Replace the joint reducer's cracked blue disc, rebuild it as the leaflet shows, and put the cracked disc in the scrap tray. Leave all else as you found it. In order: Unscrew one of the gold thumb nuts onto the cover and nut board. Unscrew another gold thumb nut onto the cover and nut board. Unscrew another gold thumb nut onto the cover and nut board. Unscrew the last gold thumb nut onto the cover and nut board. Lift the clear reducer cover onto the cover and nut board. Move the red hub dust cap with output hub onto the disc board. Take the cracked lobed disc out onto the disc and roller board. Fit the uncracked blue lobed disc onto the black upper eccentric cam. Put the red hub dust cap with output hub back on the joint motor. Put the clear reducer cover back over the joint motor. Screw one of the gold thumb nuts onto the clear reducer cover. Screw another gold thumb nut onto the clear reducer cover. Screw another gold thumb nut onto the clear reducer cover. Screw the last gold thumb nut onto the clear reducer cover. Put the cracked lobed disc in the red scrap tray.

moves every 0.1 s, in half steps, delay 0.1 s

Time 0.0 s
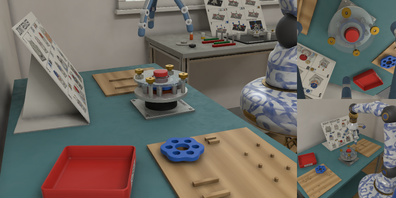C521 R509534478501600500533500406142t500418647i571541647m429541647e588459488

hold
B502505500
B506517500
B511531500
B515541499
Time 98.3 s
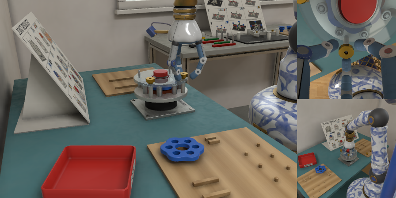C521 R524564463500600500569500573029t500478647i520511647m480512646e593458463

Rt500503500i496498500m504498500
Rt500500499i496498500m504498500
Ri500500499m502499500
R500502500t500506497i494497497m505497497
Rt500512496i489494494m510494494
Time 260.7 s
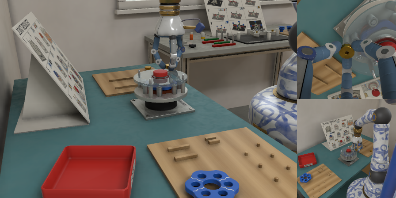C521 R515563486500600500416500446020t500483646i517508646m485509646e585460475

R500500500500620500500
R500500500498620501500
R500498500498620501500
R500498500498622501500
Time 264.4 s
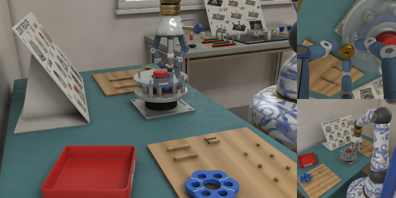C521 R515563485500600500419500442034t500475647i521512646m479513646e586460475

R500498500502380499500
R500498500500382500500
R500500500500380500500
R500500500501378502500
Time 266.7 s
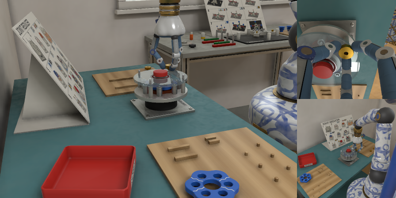C521 R515563486501600500598499479021t500482647i515509646m483510646e586461480

R499498498500572500500
R500500500498606501500t500509496i490494495m510493495
R500500500498618501500t500510495i487494493m510491494
R500498500500620500500t500511495i485493492m511490493
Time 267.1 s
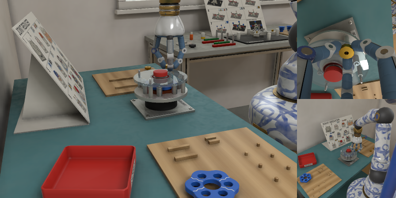C521 R515563486500600499579500438021t500482646i516508646m485511646e586461479

R500498500500622500500t500512495i484493492m512490493
R500498500500622500500
R500498500500622500500
R500500500498622501500e500500500
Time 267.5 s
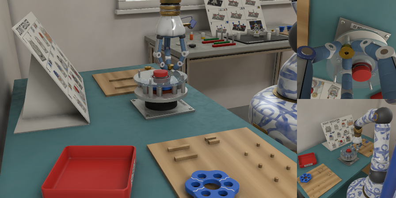C521 R515563485500600500501500400020t500482646i516508646m485510646e586460476

R500500500498620501500
R498498501497620499500
R498498501497620499500
R500500500500620500500
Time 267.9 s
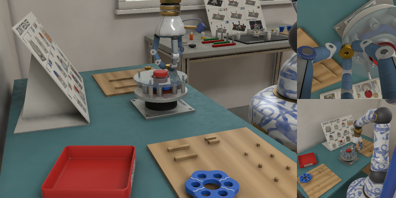C521 R515563485500600500422500437020t500482646i516508646m485510646e585460476

R500500500500622500500
R500498500498620501500
R500498500498620501500
R500500500500622500500
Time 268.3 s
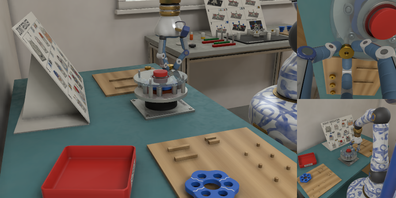C521 R515564485500600500402500521020t500482646i516508646m485510646e585460474

R500500500500622500500i484494492m511489493
R500498500498620501500
R500498500498620501500
R501500502500620500500
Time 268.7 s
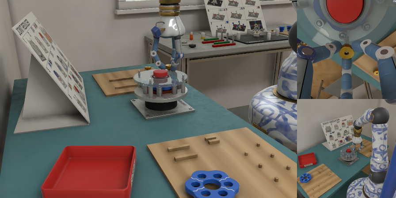C521 R515564485500600500456500590020t500482646i515509646m484510646e584460472

R501500502500618500500
R500498500500622500500
R500498500500620500500
R500500500500592500500
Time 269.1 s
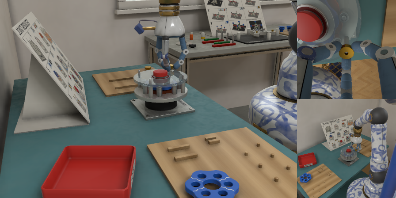C521 R515564485500600500543500590020t500482646i515509646m484509646e584460470

R502500499500546500500
hold
Ri485492492m513491493
hold
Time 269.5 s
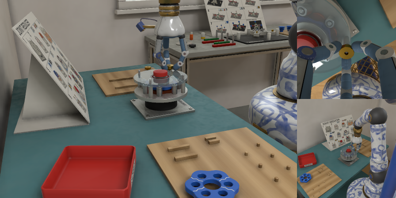C521 R515564485501600500576500565020t500482646i515509646m484509646e584460470

Rt500506497i492496496m507495497
R500498500500498500500t500501500i499500500m500499500
R500498500500496500500t500499500i501501500m499500500
R500500500500496500500t500499500i501501500m499500500
R500500500500470500500t500498499i501501499m498501499
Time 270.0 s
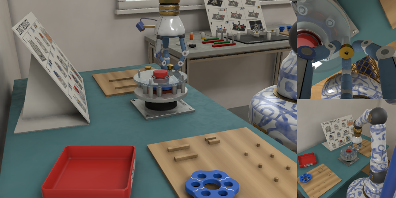C521 R515563485501600500575500566024t500481647i517510647m482510646e584460470

R500500500500426500500t500497500i502501500m498501500
R500500500500394500500t500494500i505502500m495503500
R500500500500382500500t500496500i504502500m497502500
R500498500500380500500
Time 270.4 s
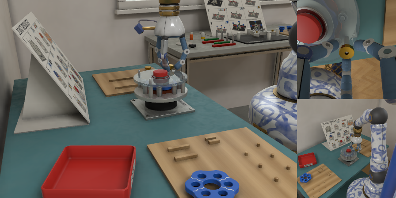C521 R515564485501600500527500596031t500476647i520512647m479512646e584460470

R500498500500380500500e506500513
R501500502501378502500
R501500502500380500500
R500500500502380499500
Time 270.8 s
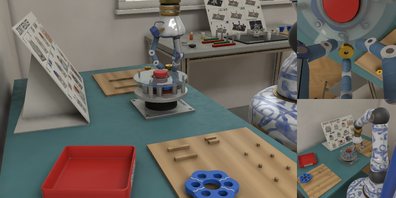C521 R515564486500600500442500581034t500475647i521513646m478513646e585460472

R499500498502378499500
R500500500500378500500
R500500500500380500500
R500500500500380500500
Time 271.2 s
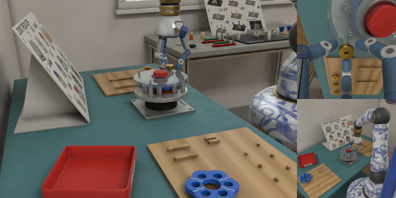C521 R515564485500600500400500505034t500475647i522513646m478513646e585460474

R500498500502380499500
R500498500502380499500
R500500500500378500500
R500500500500380500500
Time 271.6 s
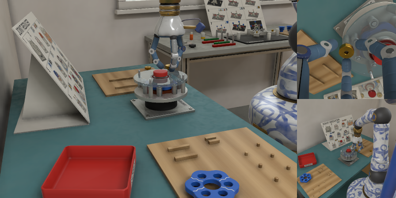C521 R515563485500600500434500425034t500475647i522513646m478513646e585460475

R500500500501380502500
R500500500501380502500e502500515
R501500502502378499500
R501500502502382499500
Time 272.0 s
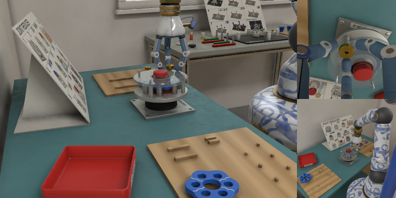C521 R515564485500600500518500402034t500475647i522513646m478513646e586460477

R500498500500380500500
R500498500500382500500
R500500500501382502500
R500500500501410502500
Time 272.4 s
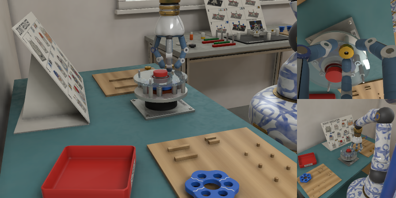C521 R515563486500600500587499452034t500475647i522513646m478513646e586461480

R500500500500456500500
R500500500
R500500500500500500500
hold
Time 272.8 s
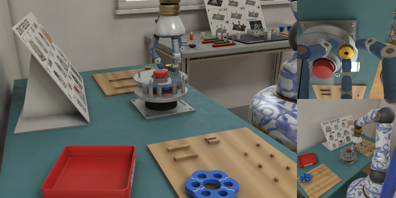C521 R515564486500600500598500480034t500475647i522513646m478513646e586461481

Rt500505500i496497500m503498500
hold
Rt500505500
Rt500505500i496498500m503498500
Rt500505500i496498500m503498500
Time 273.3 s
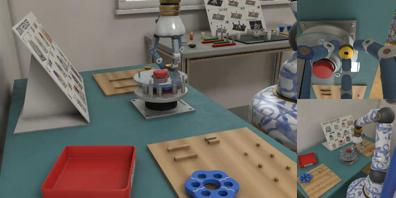C521 R515564486500600500598500480026t500480647i518510646m481511646e586461481

Rt500499500i496498500m503498501
Rt500503498i497498498m502499499
Rt500508496i492495495m508496496
Rt500513494i487492492m513493492
Rt500513494i486492492m514492492
R499498498500526500500m513492493
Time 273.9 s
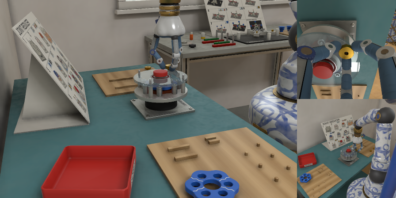C521 R515564486500600500598500480021t500482646i516509646m483510646e586461481

R502498499500574500500t500512495i486493493
R502498499500608500500m512491493
R500498500500620500500i485494493
R500498500498620501500
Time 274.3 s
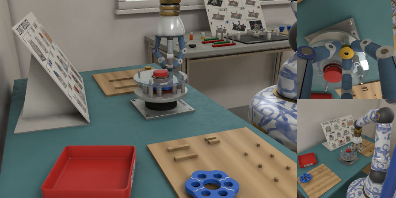C521 R515564486500600500578500438021t500482646i516508646m484510646e586460479

R499498498498620501500
R499498498500622500500
R499498498499622498500
R499498498498620501500
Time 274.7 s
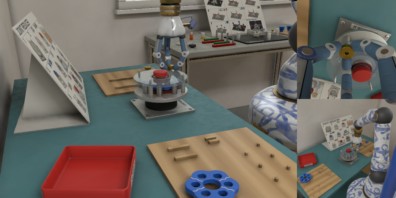C521 R515564486500600500501500400020t500483646i516508646m484510646e586460477

R497500499498620501500
R497500499498622501500i484495493
R498498501500620500500
R498498501500618500500
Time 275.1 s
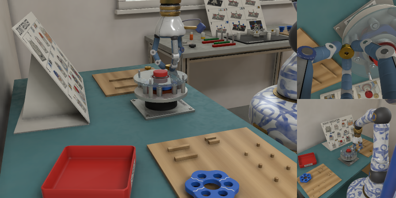C521 R515564485500600500422500438020t500483646i516508646m484510645e585460475

R498500501498618501500
R498500501498620501500e500500500
R498498501500622500500
R498498501500622500500
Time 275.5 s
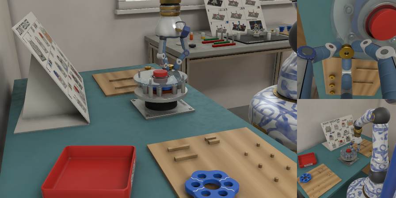C521 R515564485500600500402500521020t500483646i516509646m483510645e585460473

R498500501498622501500
R499498503498622501500
R501498502500620500500
R501500502500620500500
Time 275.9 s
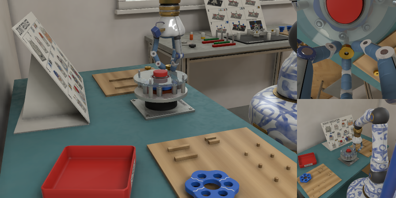C521 R515564485500600500456500590020t500482646i515509646m483510645e584460472

R501500502500622500500
R501498502500620500500
R501498502500618500500
R502500499500592500500
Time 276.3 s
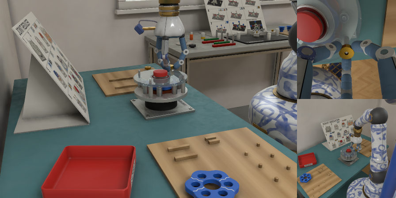C521 R515564485500600500543500590020t500482646i515509646m483510645e584460471

R502500499500546500500
hold
Ri485494492m512491494
hold
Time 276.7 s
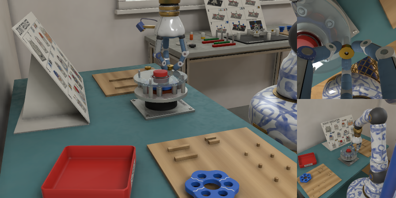C521 R515564485500600500576500565020t500483646i516509646m483510645e584460470

Rt500506497i492497496m506495497
Rt500501500i500500501m501500500
R502498499500496500500t500499500i501500500m499501500
R500500500500494500500t500498500i501501500m499501500
R500500500500470500500t500498499i501501499m498501499
R500500500500426500500t500498500i502502500m497501500
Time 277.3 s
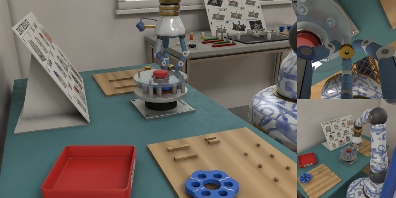C521 R515564485500600500575500567024t500480647i518509647m482511646e584460470

R500500500500394500500t500497500i503502500m497501500
R500500500502382499500t500496500i503502500
R500498500502380499500m499500500
R500498500500380500500
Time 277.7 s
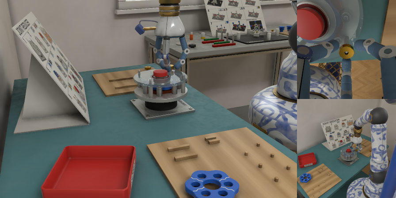C521 R515564485500600500516500599031t500477646i520512647m479512646e584460471

R501500502500380500500e504500514
R501500502500380500500m500501501
R500500500500378500500
R499500498500378500500
